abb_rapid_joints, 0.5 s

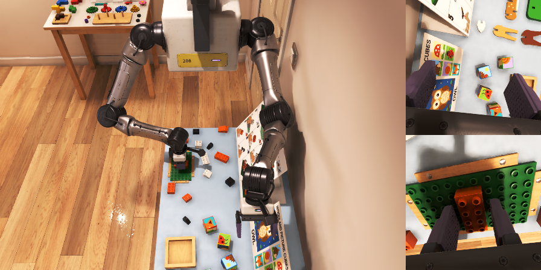R joints 29 32 -69 113 38 -93 -21, 342 -107 35, 0 0 -100, 100 1 0, 44. L joints 68 9 -40 50 28 -74 23, 793 162 307, 57 0 -82, 0 -100 0, 94. Torso joints 397. Base. Camera 1211 20 1285, -64 -2 -77, 0 100 -2
T_ROB_R: MoveAbsJ [28.8,31.8,-69.2,112.7,37.8,-92.5,-20.8], vmax, fine, tool0;
T_ROB_R: g_MoveTo 44.3;
T_ROB_L: MoveAbsJ [67.7,8.6,-39.9,49.5,27.9,-73.8,23.5], vmax, fine, tool0;
T_ROB_L: g_MoveTo 94.0;
Set_torso [396.5];
Set_base [0.0,0.0,0.0];

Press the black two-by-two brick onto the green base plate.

T_ROB_R: MoveAbsJ [30.8,20.1,-65.9,106.5,36.7,-99.7,-6.7], vmax, fine, tool0;
Set_base [0.2,0.0,0.0];
